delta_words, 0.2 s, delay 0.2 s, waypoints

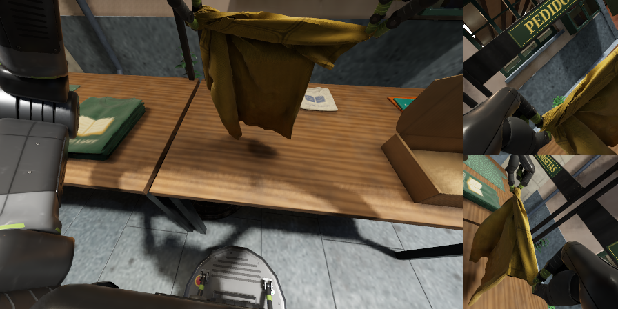R 235 74 315, -8 94 34, -70 -30 65, 0, tips 14 41 125, 17 53 126, 6 45 63, -11 43 56, -22 42 51. L -69 72 377, 20 91 35, -44 40 -80, 0, tips 16 -37 124, 16 -53 126, 6 -45 63, -10 -43 56, -22 -42 51. Base. Camera 1294, -1 79 61, 100 1 0

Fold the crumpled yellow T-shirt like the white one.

R left 20 down 10 near 70 tipaway 1 cw 1t505534482i506466481m500500500r501499500l501500500 L left 20 down 10 near 80 tipaway 2 cw 2 tipright 1t502468485i507534481m500500500r500500500l501500500 B500500500
